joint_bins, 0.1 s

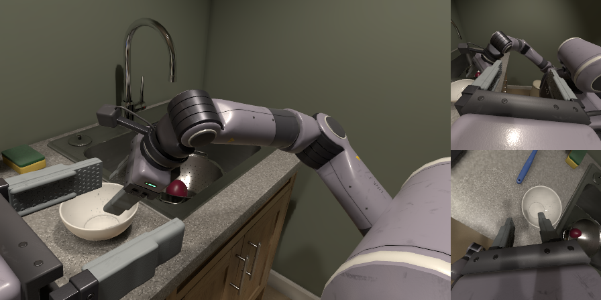R joints 120 15 -85 82 -93 84 23, 526 -22 1079, 58 16 -80, 63 -71 31, 50. L joints 80 33 -13 102 -54 78 -9, 330 130 1249, -9 -99 -7, -100 9 -2, 94. Torso joints 234. Camera 160 272 1428, 44 -76 -48, -82 -56 13

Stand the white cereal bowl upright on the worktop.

done
